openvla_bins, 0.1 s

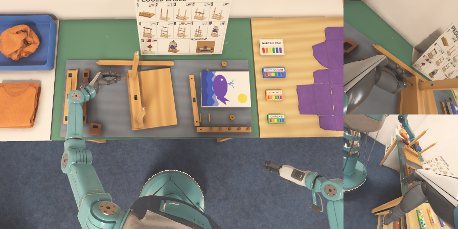R 451 247 988, -1 18 98, -86 -50 9, 96, tips 15 -12 123, 21 106 124, 4 106 125. L -258 -177 1128, 96 -13 26, 27 74 -61, 4, tips 16 -37 123, 24 -55 125, 5 -58 125. Base. Camera 1154, 0 -18 -98

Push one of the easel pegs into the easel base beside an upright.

128 128 128 128 128 128 255 128 128 128 128 128 128 128 128 128 125 129 127 128 128 128 0 128 129 129 128 128 128 128 128 128 128 128 128
